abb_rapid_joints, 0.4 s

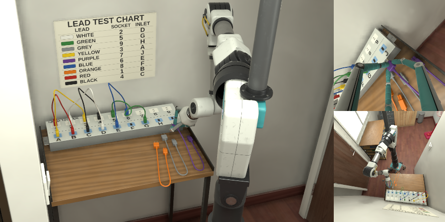R joints -49 104 -41 122 -19 -65 -9, 235 -613 888, 38 -56 -73, -41 61 -68, 14, tips 0 -7 196, 16 5 199, -16 5 198. Torso joints 519. Base. Camera 100 1110 2116, 9 -83 -56, -99 -12 3
MoveAbsJ [-48.7,104.0,-41.5,122.1,-18.6,-64.9,-8.6], vmax, fine, tool0;
g_MoveTo 14.3;
Set_thumb [0.0,-6.8,195.9];
Set_index [15.8,5.5,198.7];
Set_middle [-16.4,5.0,198.4];
Set_torso [518.7];
Set_base [0.0,0.0,0.0];

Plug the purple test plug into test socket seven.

MoveAbsJ [-37.6,113.7,-46.3,129.2,-14.1,-61.8,-3.6], vmax, fine, tool0;
g_MoveTo 0.0;
Set_thumb [0.0,0.2,193.0];
Set_index [-11.2,-3.5,187.7];
Set_middle [9.6,-3.0,188.4];
Set_base [0.1,0.0,0.0];
